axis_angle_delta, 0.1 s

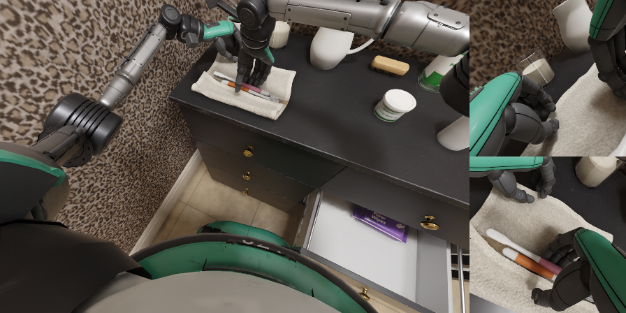R 544 108 881, -29 23 -93, 91 -23 -34, 49, tips 15 15 125, 21 79 125, 4 79 126, -13 79 122, -28 81 109. L 674 155 871, 17 -42 -89, -62 66 -43, 10, tips 15 -34 124, 21 -59 125, 4 -60 125, -12 -60 122, -28 -62 110. Base. Head 14 55. Camera 131 17 1251, 43 14 -89, 24 -97 -4

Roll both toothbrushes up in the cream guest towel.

right position: -0.4 0.1 0.0; rotation: -0.09 0.25 -0.97 0.2; gripper: 4.9; thumb: 0.0 0.0 0.0; index: 0.0 0.0 0.0; middle: 0.1 0.0 0.0; ring: 0.0 0.0 0.0; little: 0.0 0.0 0.0
left position: 0.0 0.1 -0.6; rotation: 0.60 0.78 0.17 0.5; gripper: 2.2; thumb: -0.2 1.2 0.2; index: 0.0 0.0 0.0; middle: 0.0 0.0 0.0; ring: 0.0 0.0 0.0; little: 0.0 -0.1 0.0
base: 0.0 0.0 0.0
head: -0.1 -0.1
